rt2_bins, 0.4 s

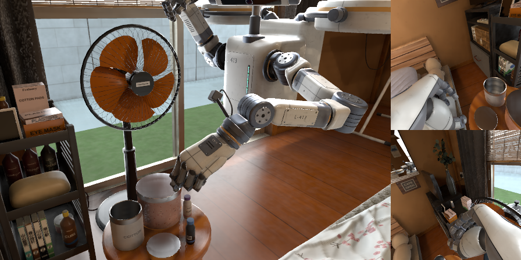R 389 33 887, 61 47 -64, 64 -77 4, 8, tips 15 35 124, 21 58 125, 4 58 125, -13 59 122, -27 61 109. L 535 308 528, 11 -32 -94, -99 -5 -9, 20, tips 15 -22 125, 15 -71 125, 6 -44 74, -10 -40 66, -21 -39 60. Camera 829 762 885, -53 -75 -39, -82 57 1

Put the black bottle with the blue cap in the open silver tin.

0 128 128 128 128 128 128 234 128 128 128 128 128 128 128 128 128 128 128 128 128 128 128 106 107 134 178 146 147 203 128 128 128 128 128 128 128 128 128 128 128 128 128 128 128
